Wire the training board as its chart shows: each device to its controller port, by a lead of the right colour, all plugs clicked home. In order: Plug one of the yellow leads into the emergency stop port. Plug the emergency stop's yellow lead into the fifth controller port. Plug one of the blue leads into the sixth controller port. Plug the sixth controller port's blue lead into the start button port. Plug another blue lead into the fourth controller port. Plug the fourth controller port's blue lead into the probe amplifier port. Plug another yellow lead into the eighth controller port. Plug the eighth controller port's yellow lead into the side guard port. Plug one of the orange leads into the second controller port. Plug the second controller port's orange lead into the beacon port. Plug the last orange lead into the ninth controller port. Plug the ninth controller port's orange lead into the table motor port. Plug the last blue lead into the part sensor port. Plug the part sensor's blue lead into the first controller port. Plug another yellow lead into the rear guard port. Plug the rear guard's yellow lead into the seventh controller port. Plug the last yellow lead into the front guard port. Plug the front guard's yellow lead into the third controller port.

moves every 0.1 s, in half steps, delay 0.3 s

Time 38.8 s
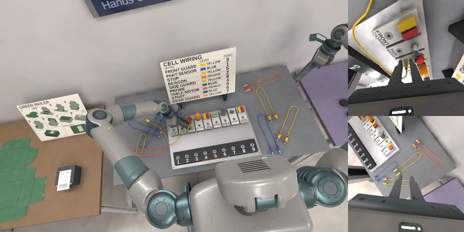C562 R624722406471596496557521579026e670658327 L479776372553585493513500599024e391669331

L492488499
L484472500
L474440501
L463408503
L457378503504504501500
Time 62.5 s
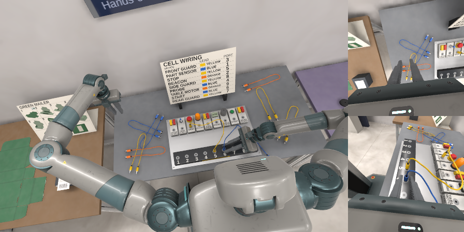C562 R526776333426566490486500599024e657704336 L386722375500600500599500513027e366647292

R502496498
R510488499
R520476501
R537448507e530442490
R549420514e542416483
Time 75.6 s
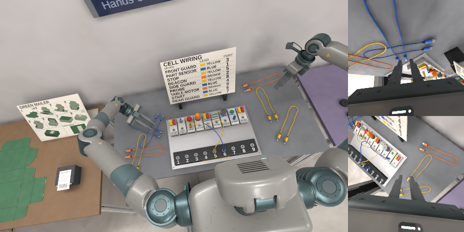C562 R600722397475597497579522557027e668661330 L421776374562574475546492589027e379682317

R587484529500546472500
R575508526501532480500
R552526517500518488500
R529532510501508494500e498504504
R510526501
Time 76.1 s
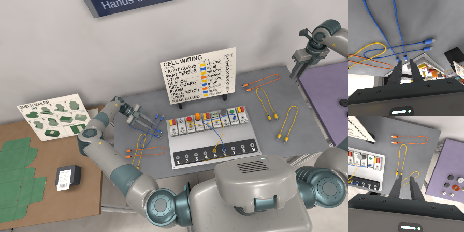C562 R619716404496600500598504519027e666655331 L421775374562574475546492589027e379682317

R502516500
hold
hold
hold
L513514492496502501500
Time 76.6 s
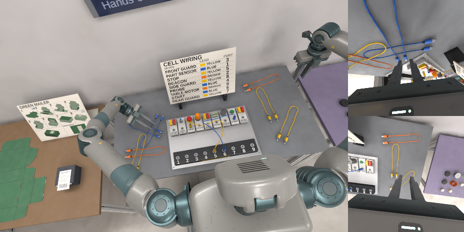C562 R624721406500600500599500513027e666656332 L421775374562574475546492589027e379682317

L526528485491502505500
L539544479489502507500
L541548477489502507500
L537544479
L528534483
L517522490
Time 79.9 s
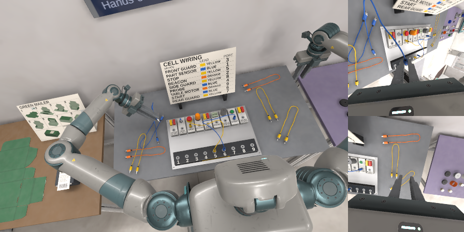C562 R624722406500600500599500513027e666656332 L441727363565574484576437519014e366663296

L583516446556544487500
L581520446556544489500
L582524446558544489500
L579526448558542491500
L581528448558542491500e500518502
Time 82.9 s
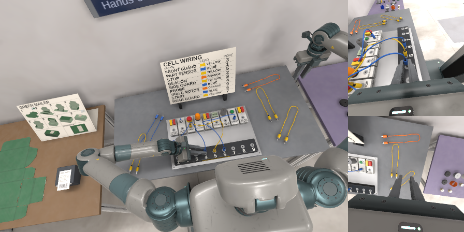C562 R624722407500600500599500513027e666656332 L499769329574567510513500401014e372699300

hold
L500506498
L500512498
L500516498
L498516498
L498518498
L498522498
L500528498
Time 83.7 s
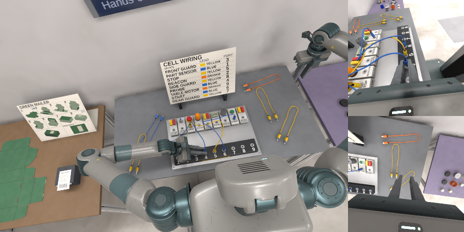C562 R624722407500600500599500513027e666656332 L499771329574567510513500401014e372700300

L498532498
L498526498
L498522498
hold
hold
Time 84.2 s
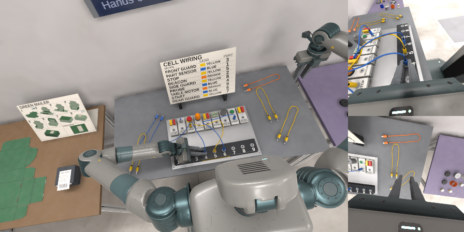C562 R624721406500600500599500513027e666656332 L499775329575566510513500401014e372702300

hold
hold
hold
hold
hold
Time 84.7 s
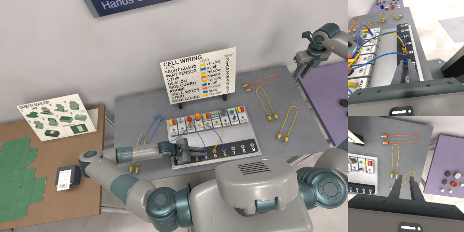C562 R624722406500600500599500513027e666656332 L500776329575565510513500401014e372703299

hold
hold
hold
hold
hold
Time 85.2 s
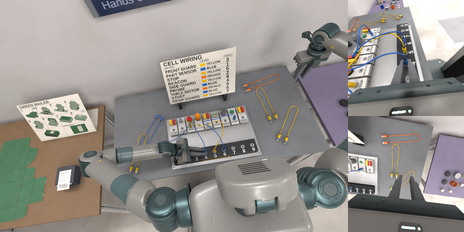C562 R624722406500600500599500513027e666656332 L500776329575565510513500401014e372703299

L498508498
L498502498499500504510
L498500498
hold
hold
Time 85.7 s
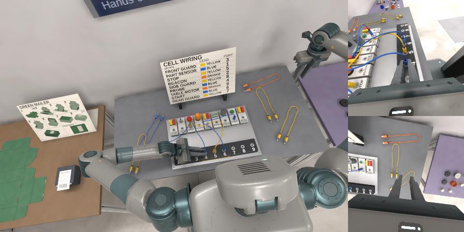C562 R624722406500600500599500513027e666656332 L500776329575566510513500401014e372703299

hold
hold
L498498498
L490488497e496480503
L478474497
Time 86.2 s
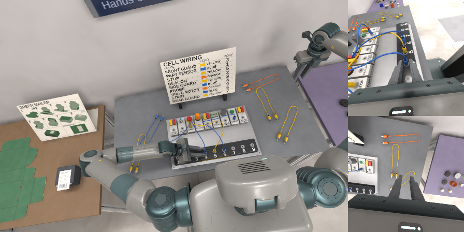C562 R624721406500600500599500513027e666656332 L499776329574567510513500401024e373703300

L460442501
L445414507
L434386528500500502500
L430372543499500504503
L424368557496500518500e478384481
L416376556494500531500e489390495
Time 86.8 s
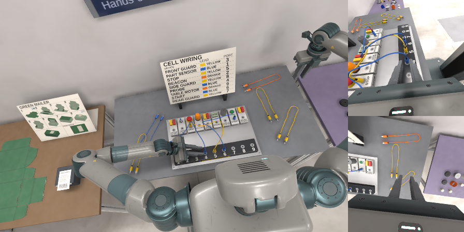C562 R624722407500600500599500513027e666656332 L494768330574567510513501401024e368694297

Re498498504 L407412536492502543500e496406498
L396450513494502550500e495428491
L387484498493500552500e499446492
L381498499493500552500e501456496
L375504514493500554500
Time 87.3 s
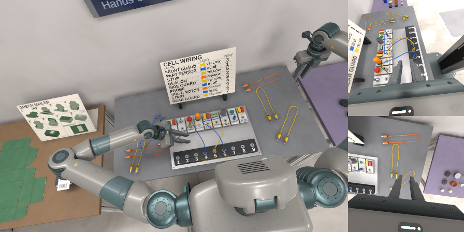C562 R624721407500600500599500513027e666656332 L477743340563577509514500401027e363670291

L369504528491500553500
L366504539491500553500
L365504545493500552500e520466533
L375502547494500546500e515472528
L390500540495500536500
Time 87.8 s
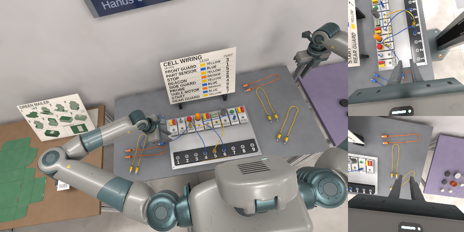C562 R624721406500600500599500513027e666656332 L452741342531595505513500401027e363661290

L418500530497500524500
L443502521
L464502514
L479500507
hold
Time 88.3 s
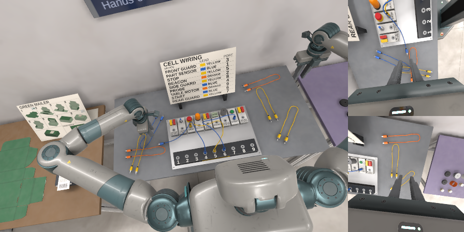C562 R624722407500600500599500513027e666656332 L427741351503600500513499401027e365656293

hold
hold
L512498498500498502500
L529500498499498506500
L553502499498498516500
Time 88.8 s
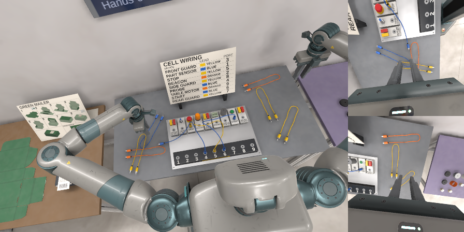C562 R624722407500600500599500513027e666656332 L423742353501600500513500401027e365657292

L571506499496498528500e572466618
L585524499493498541500e607472661
L587544497491496553500e636506685
L577572498488496559500e658544687
L559592497490496559500e668568669
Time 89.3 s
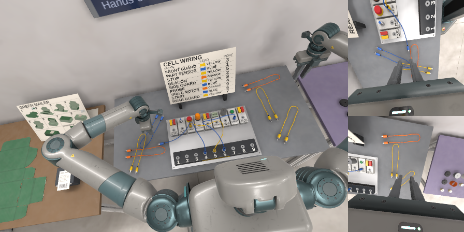C562 R624721406500600500599500513027e666656332 L430742353493600499514500401027e370654302

L533604496491496557500e662578638
L513606494493496556500
L493598491494498546500
L483584492498498534500
L477562491500500518500
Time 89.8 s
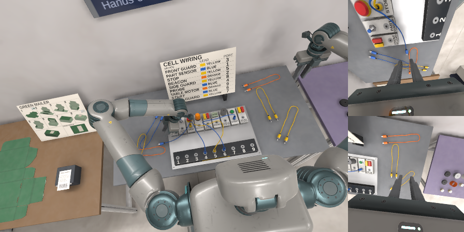C562 R624722407500600500599500513027e666656332 L444757353454588490518499402027e402661339

L479542491
L483522494
L488512496
hold
hold
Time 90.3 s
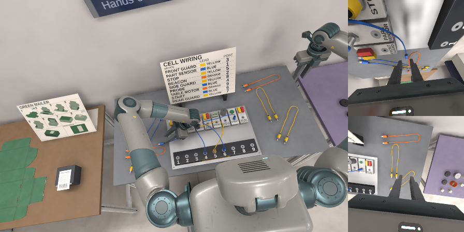C562 R624722407500600500599500513027e666656332 L442774352434574487519500402027e417676348

hold
hold
hold
L487510494500500500494
L475524491
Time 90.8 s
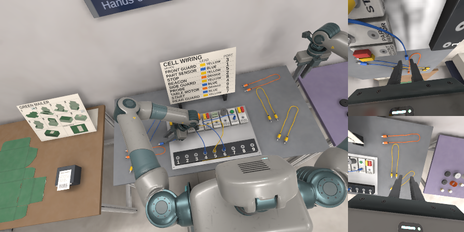C562 R624722407500600500599500513027e666656332 L441776352434574488519500402027e417677348

L461538487
L457540488
L461538489
L471530492
L483520494
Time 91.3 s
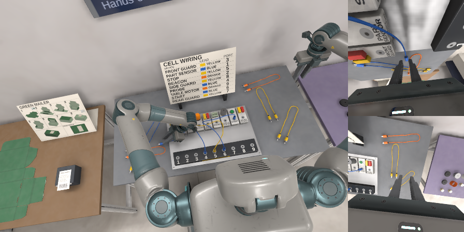C562 R624722407500600500599500513027e666656332 L437780351434574487519500402021e415679347

L490512497
hold
hold
hold
L500498498500500500479
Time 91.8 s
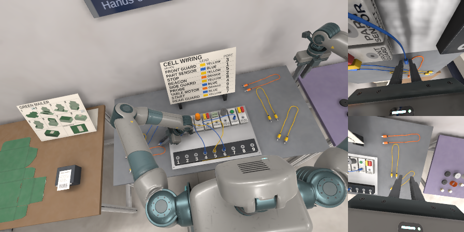C562 R624722407500600500599500513027e666656332 L432786350434574487519500402021e411682345

hold
hold
hold
hold
hold
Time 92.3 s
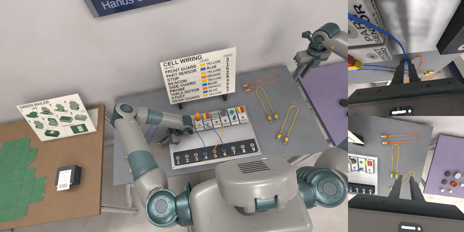C562 R624722407500600500599500513027e666656332 L432786350434574487519500402014e411682345

hold
L498486498
L498468498
L502434498498500498500e490450499
L510408501497502492500e481426494
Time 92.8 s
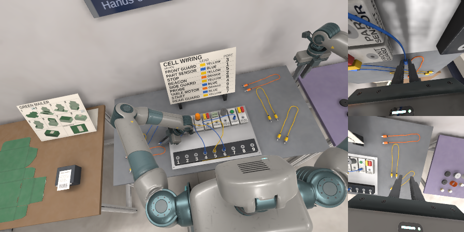C562 R624722407500600500599500513027e666656332 L432786350434574487519500402014e411682345

L523388509491504479500
R499498496 L538386515484504464500
L558398521480506453500
L575416528479508447500
L590436534481510443500
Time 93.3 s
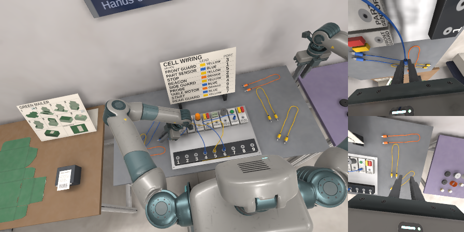C562 R624722407500600500599500513027e666656332 L435770351440579486517496402014e408671343

L600448539483512441500
L606458540485512442500
L608466540487514440500
L608472540491512440500e496524499
L608474542494512439500e500530502
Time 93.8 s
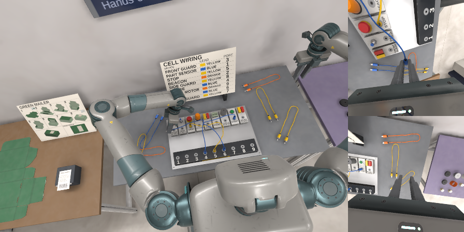C562 R624722407500600500599500513027e666656332 L452754358473593477505477403014e400661337

L608476542496512439500
L610480542498512439500
L610480542500512439500
L612482542502512438500
L612482542504510438500
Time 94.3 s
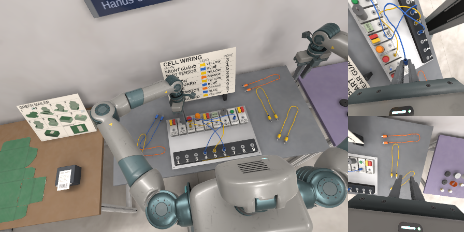C562 R624722406500600500599500513027e666656332 L476748367512595471484473405014e399665338

L612484542506508438500
L612492540508506438500e529582510
L608508538509506443500
L597552529510504455500
L578594518506502469500
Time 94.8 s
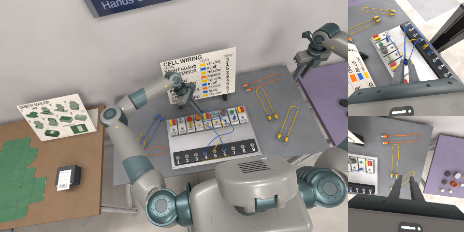C562 R624722407500600500599500513027e666656332 L500744377549581470466486407014e403679340

L554618505
L532612500
L515586494
L507556493
L503530494
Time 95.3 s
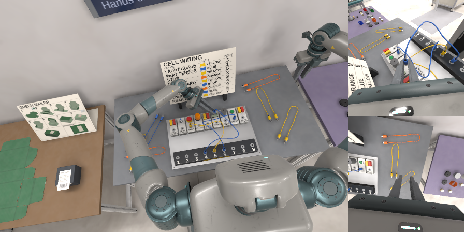C562 R624722407500600500599500513027e666656332 L517758382569567471461499408014e411699341

L500516498502500500500
hold
hold
hold
hold
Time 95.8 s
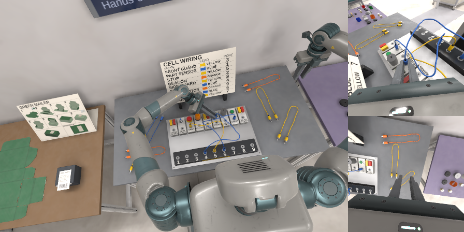C562 R624722406500600500599500513027e666656332 L519768382569567472462500408014e415706340

hold
hold
hold
hold
hold
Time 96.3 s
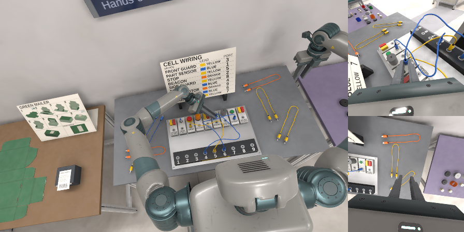C562 R624722406500600500599500513027e666656332 L519769382569567472462500408014e415707340

L499508496
L499516494
L502518488
L502510482
L503502478
L501500478e492496497
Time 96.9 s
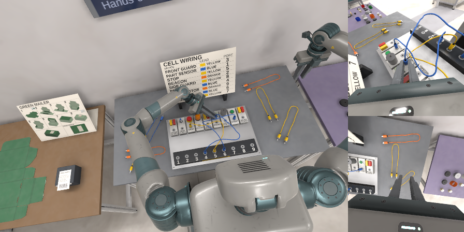C562 R624722406500600500599500513027e666656332 L519771381569567472462500408014e415707340

L500500484
L499500490
L499502494
L499504496
L499512496
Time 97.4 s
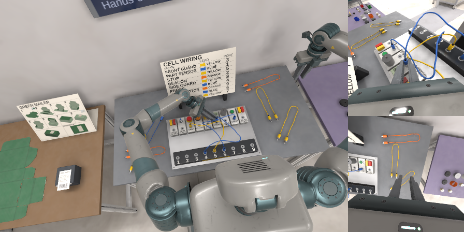C562 R624722406500600500599500513027e666656332 L520772378569567472462500408014e413708339

L498516498
L498524498
L498528498
L498526498
hold
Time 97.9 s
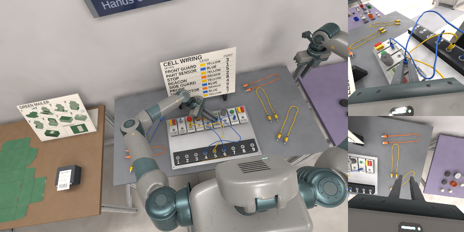C562 R624722406500600500599500513027e666656332 L520774377569566471462500408014e414709339

L498516498
hold
hold
hold
R497508492 L498508498
R494520481498502502500 L499502496501500504510
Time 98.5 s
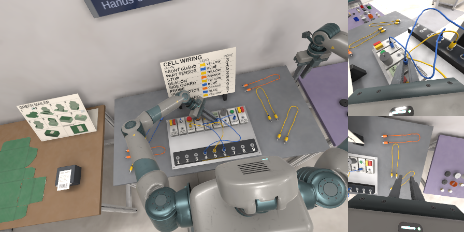C562 R624722406500600500599500513027e666656332 L520775377570566471462500408014e415711338

R493540463489510507500 L499500496
R488556448480518512500
R488572434470526514500
R483580425462532517500 L496494498
R484586421455536519500 L490488501
R484588423453538518500 L479474507
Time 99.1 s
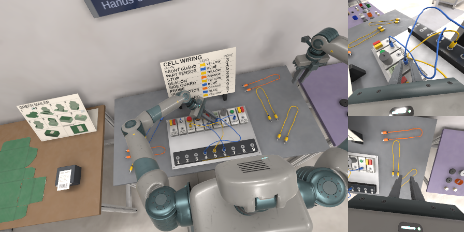C562 R623728402497600495600503509027e667659330 L520776377569567471462500408024e414710339

R484588423452538514500 L464446512
R482588423450536512500 L452416516
R482586421448534510500e481550526 L443382517500498500500
R482588421449532508500e476552529 L438362514498496502503
R482586423447530505500 L434358510491488509500
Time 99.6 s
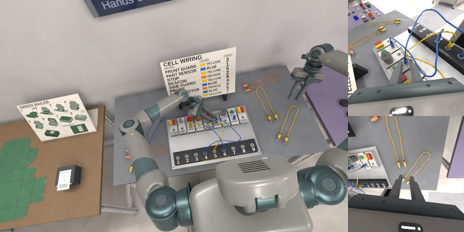C562 R621746386480592468597514480027e668668331 L517772378568567471462500408024e412708338

R482584423449528506500 L427372503484480518500
R477576428459522503500 L416402497476470527500e455406488
R476566436472514500500 L404430494474462533500e452408480
R476548451486508500500 L394452491471456537500
R480532463 L388462490473454537500
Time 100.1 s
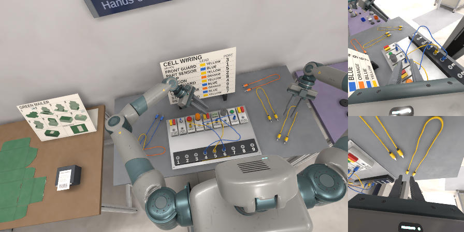C562 R617765370464573441588506454027e664679336 L504746382567569473468495405027e401691337

R487516476 L386468490473454537500
R492508487500500500500 L386470492475452535500
L386474492478450533500
L386474492480450534500
L386474490482450534500e465444457
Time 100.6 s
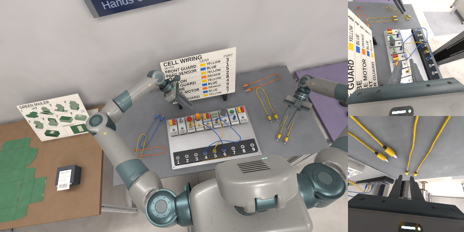C562 R612776360459564435585500447027e663686336 L483734381555580478503472404027e390674330

L384472489484448534500
L384472489486446532500
L384472489486446530500
L386472490488446531500
L386472492490446531500
